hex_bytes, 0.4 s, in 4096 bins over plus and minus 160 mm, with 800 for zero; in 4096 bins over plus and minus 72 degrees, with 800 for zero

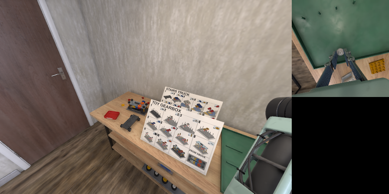R 673 594 106, 0 100 0, 55 0 83, 26. Base. Head 14 31. Camera 629, 0 52 86, 100 0 0

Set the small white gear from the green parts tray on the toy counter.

80280582C800800800CFC800800800800800
